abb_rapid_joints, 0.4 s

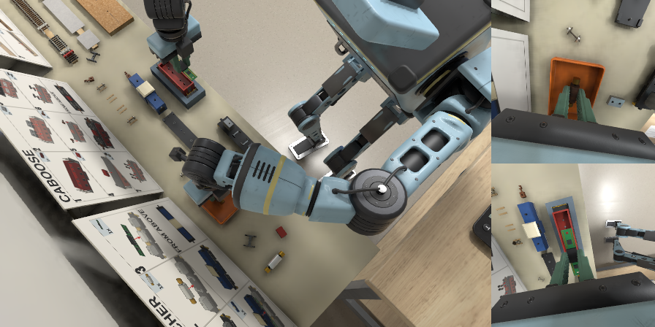R joints 138 44 -90 102 -77 98 -40, 508 -217 117, 0 0 -100, -99 -16 -1, 17. L joints 131 14 -99 69 99 -88 -27, 607 77 26, 0 2 -100, -99 -15 0, 15. Torso joints 330. Camera 681 310 888, -19 -28 -94, -83 56 1
T_ROB_R: MoveAbsJ [137.9,44.3,-89.7,102.3,-76.6,98.1,-40.0], vmax, fine, tool0;
T_ROB_R: g_MoveTo 17.0;
T_ROB_L: MoveAbsJ [130.6,14.3,-98.5,69.5,99.2,-87.9,-26.9], vmax, fine, tool0;
T_ROB_L: g_MoveTo 14.8;
Set_torso [330.0];

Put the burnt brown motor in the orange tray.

T_ROB_R: g_MoveTo 0.0;
T_ROB_L: MoveAbsJ [130.4,14.3,-98.5,69.6,99.0,-87.7,-26.8], vmax, fine, tool0;
T_ROB_L: g_MoveTo 30.8;
